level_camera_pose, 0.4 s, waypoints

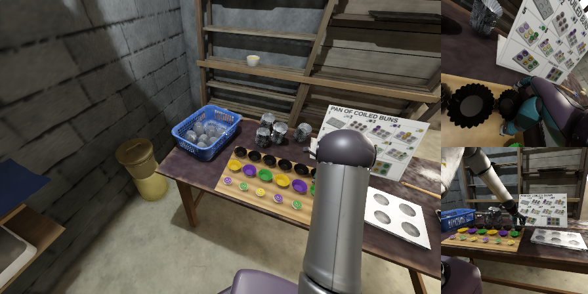R 496 708 518, 0 100 0, 75 0 66, 91, tips 15 -6 124, 23 99 125, 6 100 125, -9 40 66, -21 39 60. Camera 744, 0 71 71, 100 0 0
R624677379500600500575500566091t500500500i500500500m500500500r500500500l500500500

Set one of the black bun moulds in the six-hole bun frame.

R624677379500600500575500566064t500511500i501488500m501484500
